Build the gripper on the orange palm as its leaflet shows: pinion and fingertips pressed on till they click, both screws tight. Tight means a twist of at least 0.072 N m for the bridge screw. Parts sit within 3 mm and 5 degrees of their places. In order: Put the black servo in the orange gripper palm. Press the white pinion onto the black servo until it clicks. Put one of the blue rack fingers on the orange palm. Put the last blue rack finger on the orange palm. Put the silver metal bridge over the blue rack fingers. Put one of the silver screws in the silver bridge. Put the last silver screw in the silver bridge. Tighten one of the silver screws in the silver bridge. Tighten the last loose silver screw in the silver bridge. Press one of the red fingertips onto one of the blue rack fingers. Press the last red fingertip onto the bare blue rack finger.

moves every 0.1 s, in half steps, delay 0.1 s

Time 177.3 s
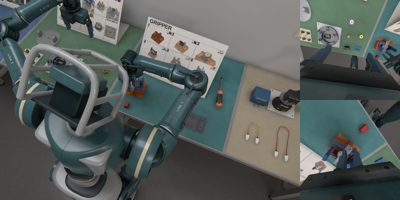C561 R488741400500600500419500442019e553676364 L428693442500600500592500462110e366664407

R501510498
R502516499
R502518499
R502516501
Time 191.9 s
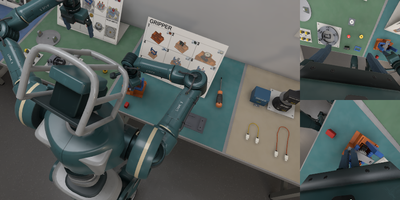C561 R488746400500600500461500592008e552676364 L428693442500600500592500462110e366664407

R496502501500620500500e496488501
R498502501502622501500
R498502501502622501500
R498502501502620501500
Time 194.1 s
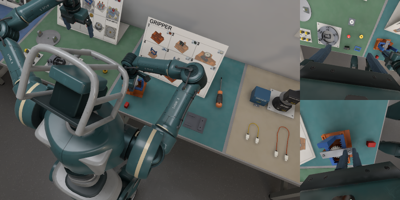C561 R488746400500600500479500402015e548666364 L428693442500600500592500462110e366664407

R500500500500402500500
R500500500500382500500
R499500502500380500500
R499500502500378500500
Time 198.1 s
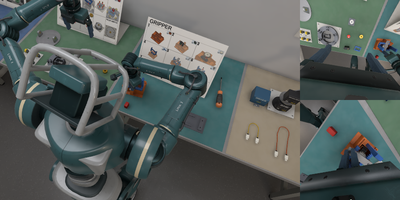C561 R488746400500600500451500587008e552677364 L428693442500600500592500462110e366663407

R498502501501622502500
R498502501502622501500
R498502501500622500500
R498502501500620500500
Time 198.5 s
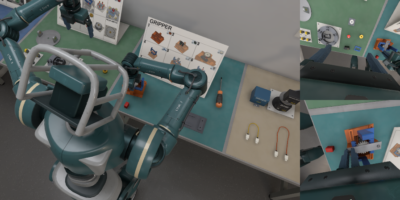C561 R488746400500600500536500593008e552675364 L428693442500600500592500462110e366664407

R499502502502622501500
R499502502502620501500e496488501
R499502502500622500500
R499502502500622500500
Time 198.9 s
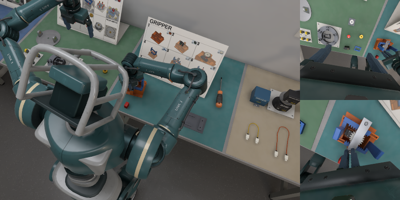C561 R488746400500600500595500531008e552673364 L428693442500600500592500462110e366663407

R499502502500622500500
R499502502501620498500e491486502
R501502502501620498500
R501502502500620500500
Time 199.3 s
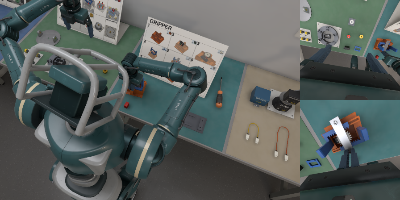C561 R488746400500600500584500446008e551671364 L428694442500600500592500462110e366664407

R501502502500622500500e492480500
R502502501500622500500
R502502501501614498514
R502502501501572498507
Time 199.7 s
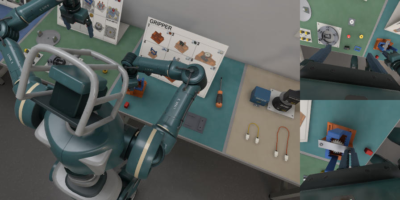C561 R488746400500600500512500401008e549667364 L428693442500600500592500462110e366664407

R502502501500528500500
hold
hold
hold
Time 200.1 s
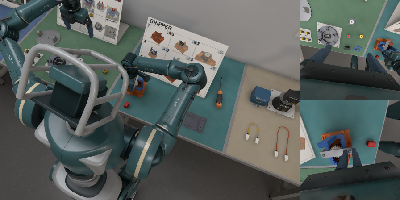C561 R488746400500600500479500402015e549666364 L428693442500600500592500462110e366664407

R502502501501450498500
R501502502501400498500
R500502500500380500500
R500502500500378500500
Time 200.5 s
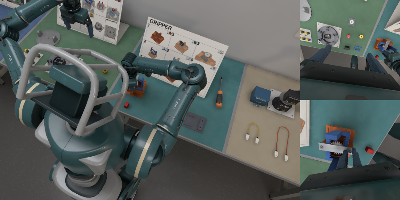C561 R488746401501600501524500403015e549667364 L428693442500600500592500462110e366664407

R501502498498378499500
R502500501498380499500
R500500500500380500500
R500500500500378500500
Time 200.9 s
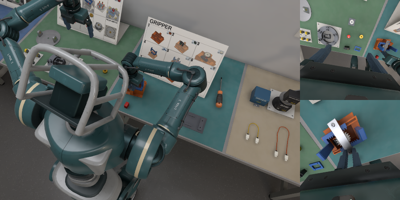C561 R488746401500600500590500457015e550671364 L428693442500600500592500462110e366664407

R500500500500378500500
R499500502500378500500
R500500500500380500500e502508501
R500500500500378500500
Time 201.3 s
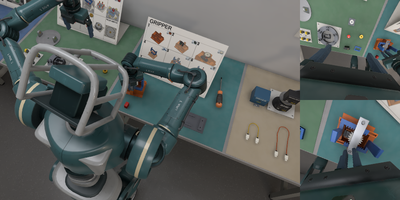C561 R488746401500600501590499543015e551674364 L428693442500600500592500462110e366664407

R500500500500378500500
R500500500498380499500
R500500500498378499500
R498500499499378502500
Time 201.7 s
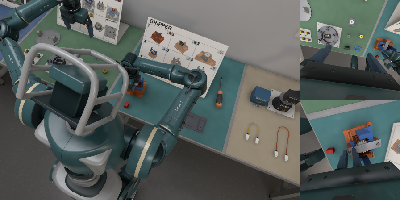C561 R488746401500600500523500597015e552676364 L428693442500600500592500462110e366663407

R500500500499380502500e500504500
R500500500500380500500
R499500502500378500500
R498500499500378500500
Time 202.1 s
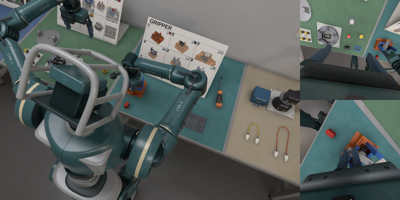C561 R488746401500600500439500580015e552677364 L428693442500600500592500462110e366664407

R500500500500380500500
R500500500500380500500
R500500500500380500500
R500500500500378500500
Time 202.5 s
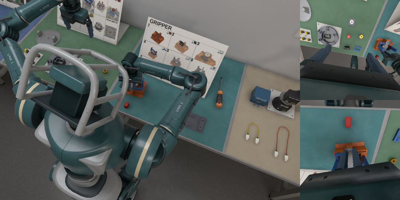C561 R488746401500600500400500504015e553679364 L428693442500600500592500462110e366664407

R500500500500378500500e498500501
R502500501500386500485
R500500500500428500500
R500500500
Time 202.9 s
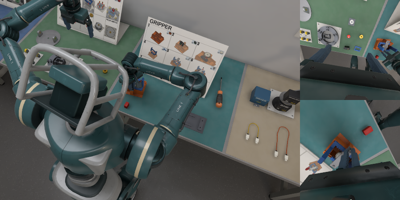C561 R488746401500600500430500429009e553680364 L428693442500600500592500462110e366664407

hold
R500500500501508498500
R500500500501548498500
R500502500500594500500
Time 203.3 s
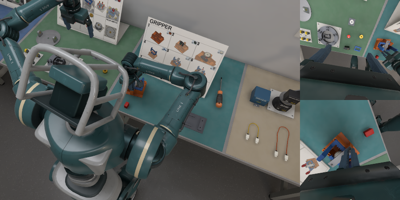C561 R488746401500600500429500430008e553680364 L428693442500600500592500462110e366664407

R500502500500616500500
R500502500500620500500e498490499
R500502500500620500500
R498502499500620500500
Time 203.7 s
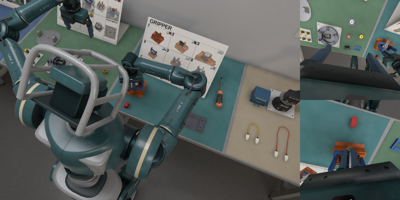C561 R488746401500600500400500506008e552679364 L428694442500600500592500462110e366664407

R498502499500622500500
R498502499502622501500
R498502499502620501500
R498502501500620500500e498492501
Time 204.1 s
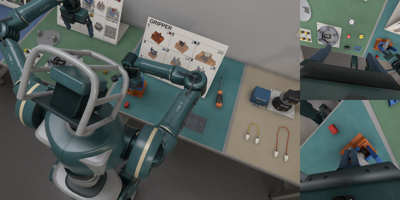C561 R488746401500600500442500581008e552678364 L428693442500600500592500462110e367664407

R498502501499620502500
R498502501502622501500
R498504499502622501500
R498504501500620500500e496490501
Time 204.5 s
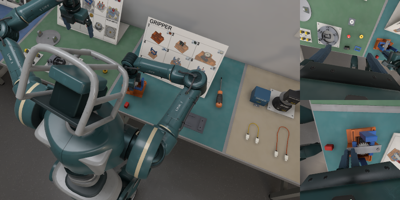C561 R488746401500600500526500597008e552676364 L428693442500600500592500462110e366664407

R499504502500620500500
R499504502500622500500
R499506502502622501500
R499506502502620499500
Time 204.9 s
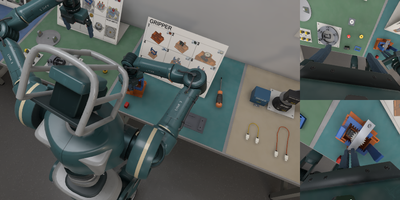C561 R488746400500600500591500542008e552674364 L428693442500600500592500462110e366664407

R501506502501622498500e496488501
R501506502500622500500
R501506502500622500500
R503506503500620500500
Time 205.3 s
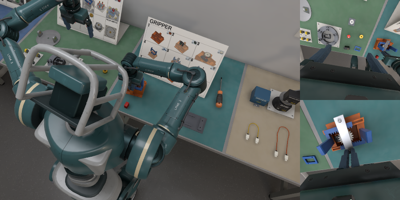C561 R488746400500600500590500456008e551672364 L428693442500600500592500462110e366664407

R503506503500622500500e494484500
R502506501501624498500
R502506499501622498500
R501506498500614500500
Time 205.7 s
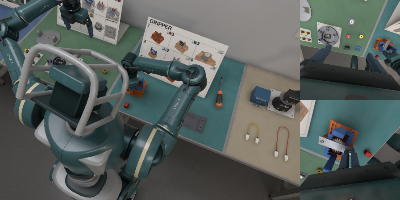C561 R488746401500600501523500403008e550669364 L428693442500600500592500462110e366663407

R502506501498574499500
R500506500498528499500
R502504501
R502502501500500500515
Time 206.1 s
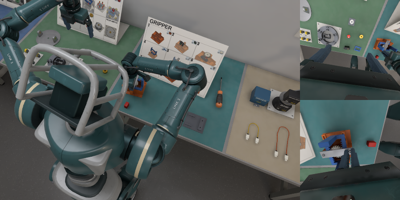C561 R488746401500600500480500402008e549668364 L428693442500600500592500462110e366664407

R502502501500500500507
hold
hold
R500502500
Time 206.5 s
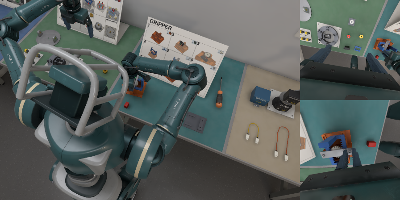C561 R488746401500600500479500402015e549668364 L428693442500600500592500462110e366664407

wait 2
R500490500
R500478500500494500500
R499470496500480500500
R498470491500464500534
R497484489500446500500
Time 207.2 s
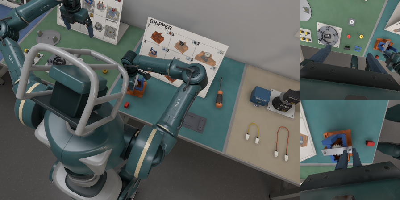C561 R488742400500600500486500401015e550666363 L428693442500600500592500462110e366663407

R494500484500430500500
R494508482500420500500
R494510482500418500500
R494512482500418500500
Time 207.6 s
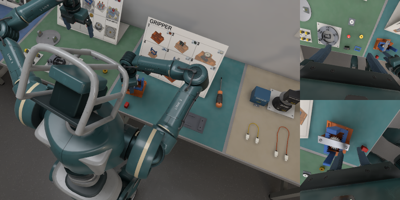C561 R487741397500600500533500405047e551667363 L428693442500600500592500462110e366663407

R494512482500420500500
R494510482500420500500
R492510481500418500500
R492510481500418500500
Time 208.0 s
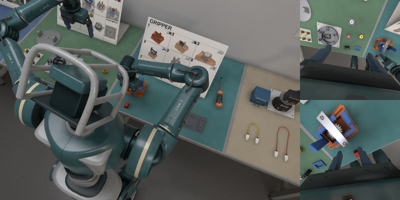C561 R486743393500600500580500440049e552670363 L428693442500600500592500462110e366663407

R494510482500420500500e500502500
R496510482500420500500
R494510482500418500500
R494510482500418500500
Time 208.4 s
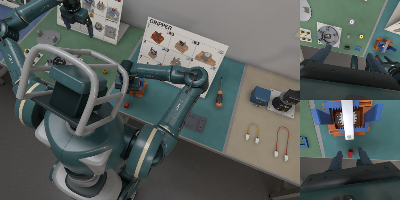C561 R484745389500600501600500495049e552671363 L428694442500600500592500462110e366664407

R492512481500420500500
R494510484500420500500
R494510482500418500500
R494510482500422500500
